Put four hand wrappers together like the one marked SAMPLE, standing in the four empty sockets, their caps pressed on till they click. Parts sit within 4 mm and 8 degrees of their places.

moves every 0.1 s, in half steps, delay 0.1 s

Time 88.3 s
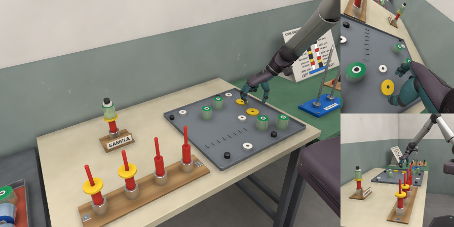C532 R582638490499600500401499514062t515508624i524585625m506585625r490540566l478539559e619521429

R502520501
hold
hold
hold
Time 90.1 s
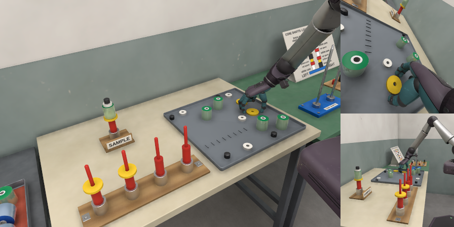C532 R581650490499600500401499514062t515508624i524585625m506585625r490540566l478539559e620529438

R503500495i500495500
Ri500495500m500495500
R501500496500498500500t501505500i500495500m500495500
Rt501500500i500495500m500495500
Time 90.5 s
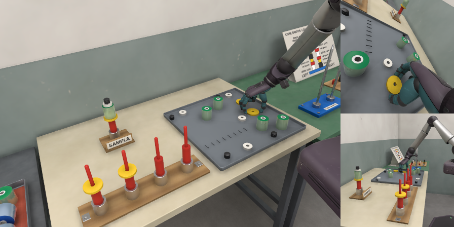C532 R582650490500600500401500514052t514512624i524578625m506579625r490540566l478539559e620529437

Ri499500500m500495500
R503500497499498502500t500501500m500501500
Rt500507500i500499500m500499500r500500499
R503500497500496500500i500498500r500500497l501501498
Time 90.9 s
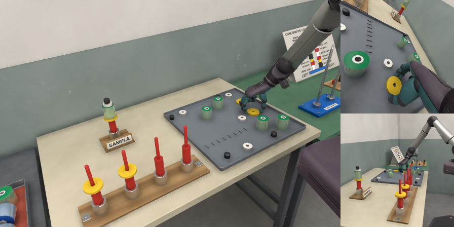C532 R582650490499600500401499513051t515511624i523577625m506576625r490540566l478539559e620529437

R501494498i500497500
R497484497i500496500m500497500r500500497l501500497
R490468489r500501498l500500498
R479450478m500497499r500501498l500500498e485466465
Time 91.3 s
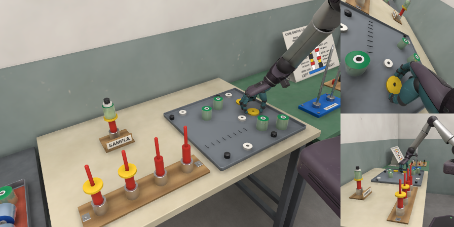C532 R581649490500600500401500511049t515513624i524576626m506577626r490540562l479539556e620529437

R458436458e477454448
R434428437500498500500e470446434
R412426418500496500500e467442423
R400424409500494500500e469444417
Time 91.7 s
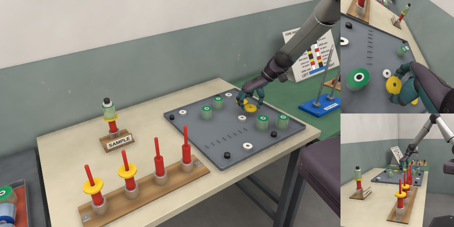C532 R575640483500600500401500511048t515513624i524576626m506576625r490541561l479540555e618522430

R396428402e469448415
R395432397499496502500e473452416
R394434395499496502500
R393436397499496502500
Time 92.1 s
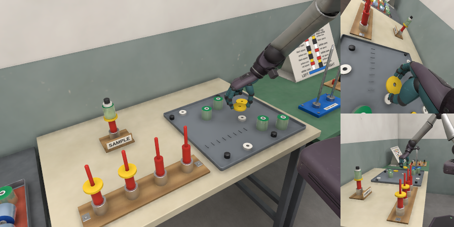C532 R558629468499600500400499508048t515513624i524576626m506576625r490541561l479540555e613514417

R391436396500494500500
R390436394
R392434392500494500500
R393434390
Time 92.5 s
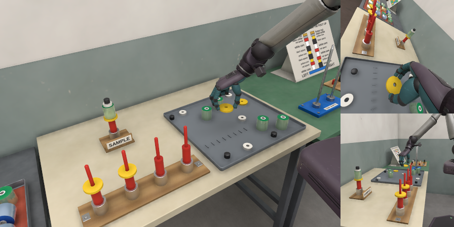C532 R541619453500600500400500506048t515513624i524576626m506576625r490541561l479540555e610508405

R394434393499496502500
R394432393499496502500
R394432395499496502500
R396430395500494500500
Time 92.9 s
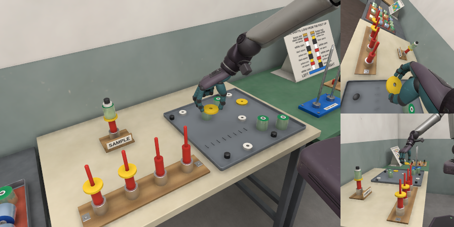C532 R525609436499600500400499503048t515513624i524576626m506576625r490541561l479540555e608505395

R394432395
R394434395500496500500
R392438394499496502500
R390440394499496502500
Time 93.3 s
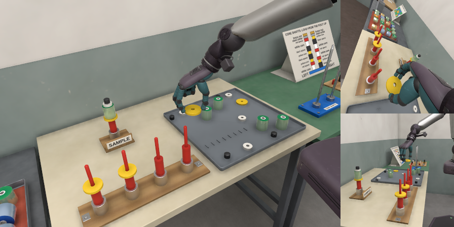C532 R508599420500600500400500501048t515513624i524576626m506576625r490541561l479540555e605505389

R390448394499496502500e449512468
R394458395499496502500
R406484404
R422508421499496502500
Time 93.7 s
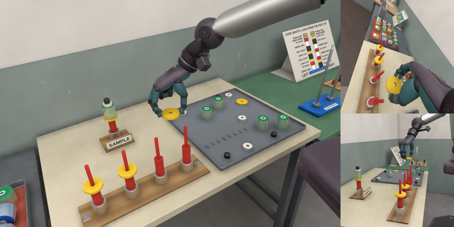C532 R491592404499600500400499498048t515513624i524576626m506576625r490541561l479540555e598506384

R448530447t501506500r500501499l500501499
R469540471
R487538486
R497532495
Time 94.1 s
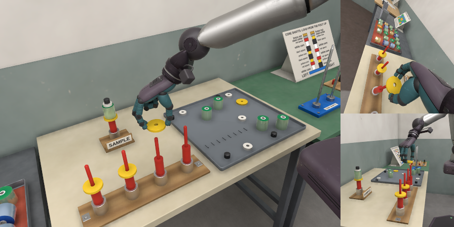C532 R482596396499600500400499497048t515513625i524576626m506576625r490542560l478541554e590509382

R501520498
R502512499
R502506499
R502504499
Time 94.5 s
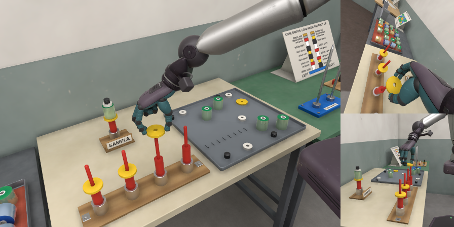C532 R482599395499600500400499497048t515513625i524576626m506576625r490542560l478541554e588510383

R502504499
hold
hold
hold
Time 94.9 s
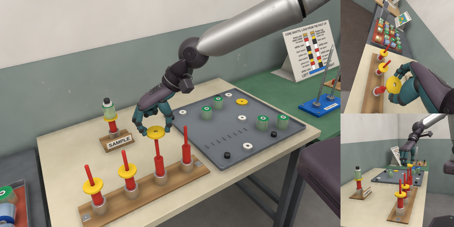C532 R482600395499600500400499497048t515513625i524576626m506576625r490542560l478541554e588510383

hold
R502502501501500498500
R500506500497500495500
R498510499495500495500
R498514499493500494500
R500516500
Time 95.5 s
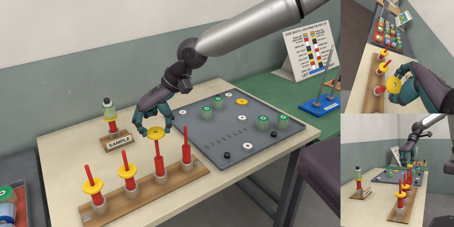C532 R481601395501600499400500497048t515513625i524576626m506576625r490542560l478541554e587511383

R502516501
R502512501
R502510501
R502508499
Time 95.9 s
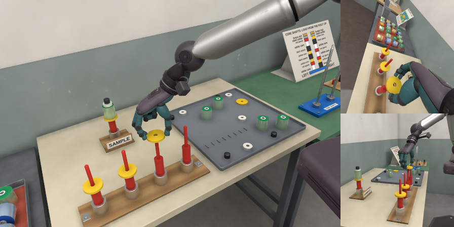C532 R481604395502600497400502497048t515513625i524576626m506576625r490542560l478541554e585512385

R502508499
hold
hold
hold
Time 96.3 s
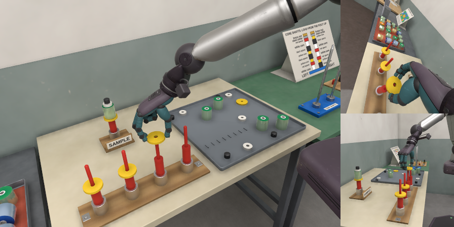C532 R481605395502600497400502497048t515513625i524576626m506576625r490542560l478541554e585512385

hold
R502512499
R502528499
R502550499
R502564499
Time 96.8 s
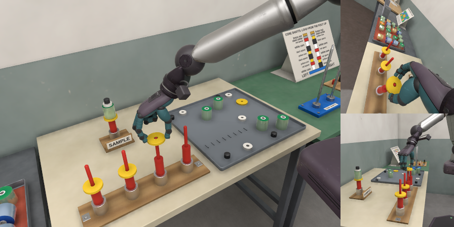C532 R481607395502600497400502497048t515513625i524576626m506576625r490542560l478541554e584513385

R502570499
R502568501
R504556499
R504544499
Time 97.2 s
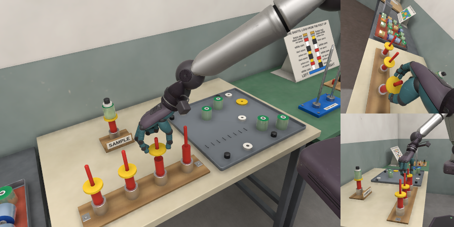C532 R481617395502600497400502497048t515513625i524576626m506576625r490542560l478541554e580515388

R502530499
R502520499
R502512499
hold
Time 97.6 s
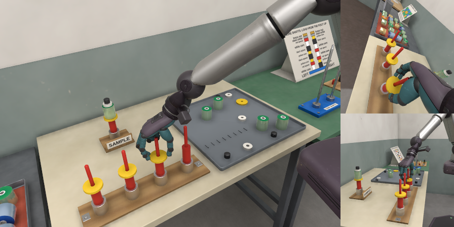C532 R481623395502600497400502497048t515513625i524576626m506576625r490542560l478541554e577518390

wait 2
Rt500504500i499498500m500499500
R502498501500502500500t500501500i500499500
R502496501t500499500i500501500m500501500
R502492501t500497500i500503500m500503500
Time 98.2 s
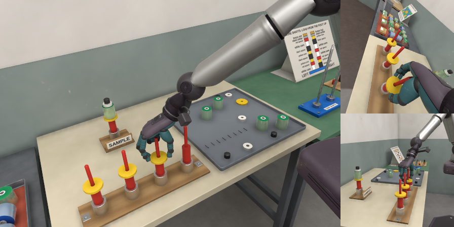C532 R481624395502600497400502497049t515512625i524576626m506576625r490542560l478541554e577518390

R502482499t500495500i500505500m500505500
R502468499t500495500i500508500m500508500r500500502l500500502
R504444499500502500500t500498500m500506500r500498503
R507422504500506500500t500501500r500498503
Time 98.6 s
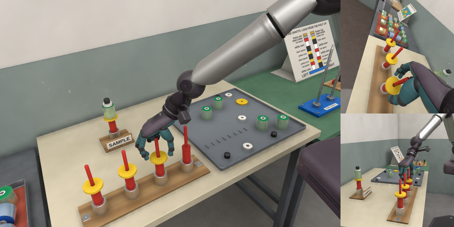C532 R481622395502600497400502498059t515508625i524581626m506581625r490542560l478541555e578517389

R517398515502510501500r500499503l500500502
R529386531501514502500
R549392557501516502500r500500502l500500502
R566412578500516500500e570466488
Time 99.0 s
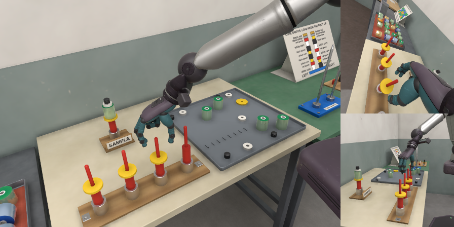C532 R483609397502600497400502502061t515509625i524585626m506585625r490540564l478541557e585512385

R582444597500518500500r500500501l501499502
R589474607500518500500
R592500612502518501500
R594518614502518501500
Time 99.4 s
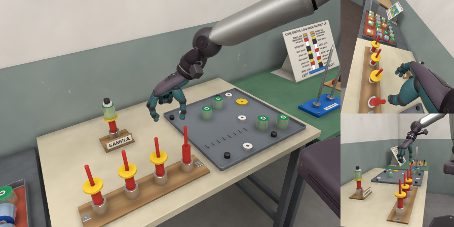C532 R493598410501600497401501511061t515509625i524585626m506585625r490540566l479540559e596507384

R594528614502516499500
R594534614502518501500
R594536612500516500500
R594538612500518500500
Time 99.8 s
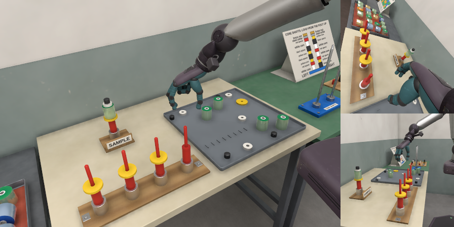C532 R507601429500600498402501520061t515509625i524585626m506585625r490540566l479540560e601506388

R595538610502518501500
R597536609502518501500
R597536609502518501500
R596536611502518501500
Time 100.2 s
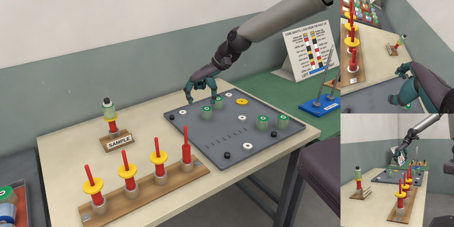C532 R521607446500600498404500530061t515509625i524585626m506585625r490540566l479540560e604506394

R594538612502516499500e507514550
R592538612502516499500e504516553
R592536614502518501500
R594538614502518501500
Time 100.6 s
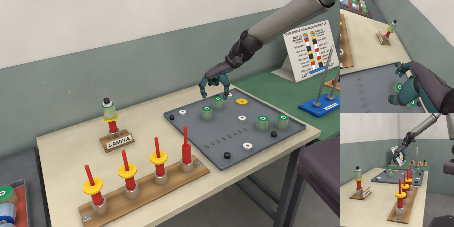C532 R536613464500600499408500538061t515509625i524585626m506585625r490540566l479540560e606508402

R593540616502518501500
R595542615502518501500
R594542612502518501500
R596542611502518501500
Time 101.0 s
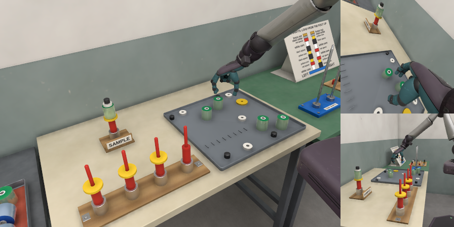C532 R549619482499600499412500547061t515509625i524585626m506585625r490540566l479540560e608512412

R595542610502518501500
R593546610502516501500
R586550604502516501500e514550570
R577552591502514501500e513552568
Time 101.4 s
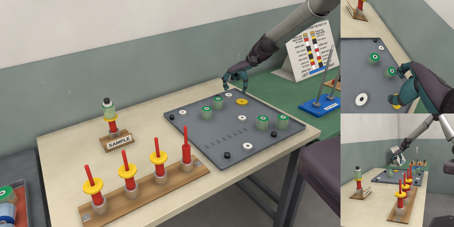C532 R564626499499600500416500555061t515509625i524585626m506585625r490540566l479540560e612518424

R560554570502512499500e512548557
R543556549502510499500e514542549
R526550528e510534538
R513540514
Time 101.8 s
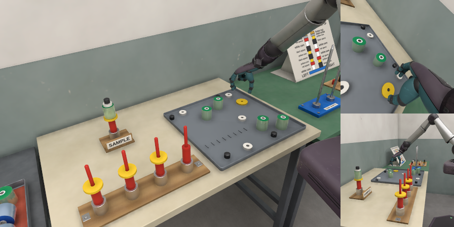C532 R574635512500600500420500560061t515509625i524585626m506585625r490540566l479540560e614525433

R507528504
R504518501
hold
hold
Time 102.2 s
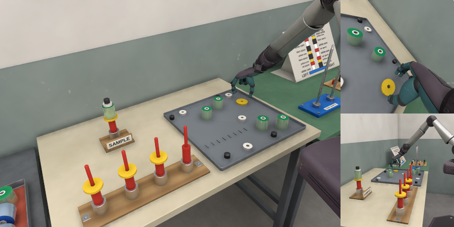C532 R575640514500600501421499562061t515509625i524585626m506585625r490540566l479540560e615529437

hold
hold
R501508498
R501518496
R503532495
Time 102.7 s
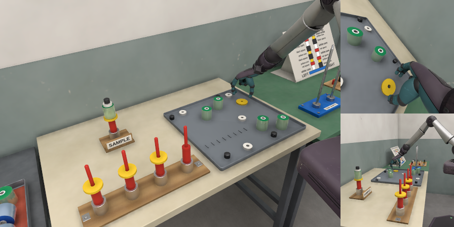C532 R575642514500600501421499562061t515509625i524585626m506585625r490540566l479540560e615529437

R503540495
R505540495
R503534497
R503524497
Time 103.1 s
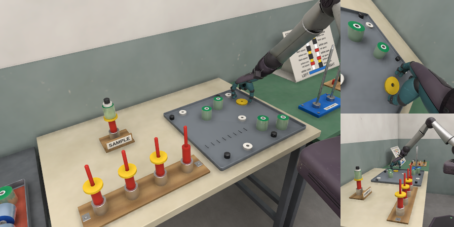C532 R575647513500600501421499562061t515509625i524585626m506585625r490540566l479540560e617532440

R501516498
R501508498
hold
hold
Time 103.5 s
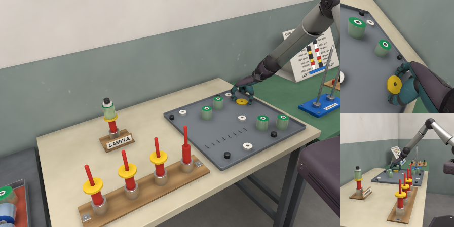C532 R575650513500600501421499562061t515509625i524585626m506585625r490540566l479540560e618534442

Rt500504500i500497500m500495500
R501502496
R501502496500498500500i500496500m500495500
Ri500496500m500495500
Rt500504500i500496500m500495500
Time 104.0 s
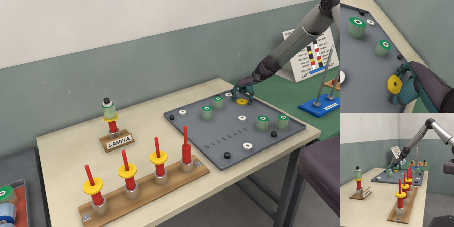C532 R576650513500600501421500561056t515510625i524582626m506580625r490540566l479540560e617534441

R501502498499498502500i500495500m500495500
Rt500499500i500494500m500495500
R501502498499498502500i500494500m500495500
Ri500493500m500501500
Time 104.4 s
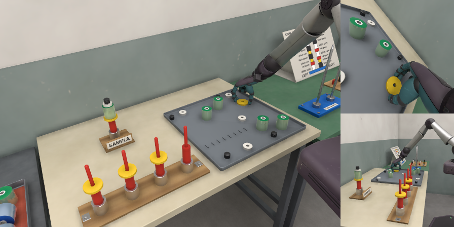C532 R575650513500600500421499561051t515510625i524576626m506575625r490540566l479540560e617534442

R503502497500498500500i500493500
R505494497i500493500m500502500
R503484495500498500500t501504500i499497499m500497500
R497468489500496500500t501507500i499498499m500495499r500501498l500500498
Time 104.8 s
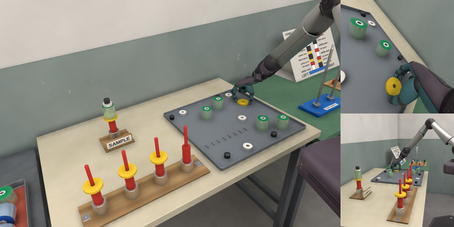C532 R575650513499600500420499560051t514508625i524571626m506576626r490540566l479540560e618534442

R487452480i499498499r500500497
R468440456500492500500i500496499l500500497
R454434432500488500500r500500497
R438430407500486500500l500500498
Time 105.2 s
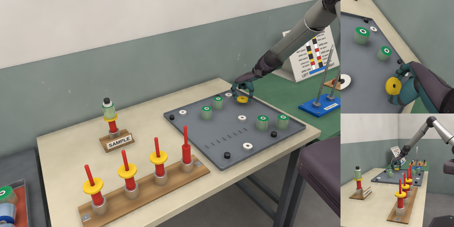C532 R573643509499600501419499558048t515509625i524572626m506573625r491540563l479540557e617530438

R429430394500484500500e473436422
R425434387500482500500r499501499l500501498
R422438384500482500500
R423438380500482500500
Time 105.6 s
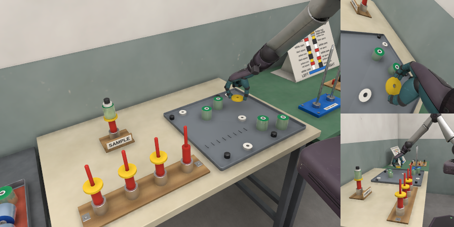C532 R562633494499600501414499551048t515509625i524572625m506573625r490541561l479540555e614520427

R421438377500482500500
R422438375498482499500
R422440375498482499500
R421442377498482499500
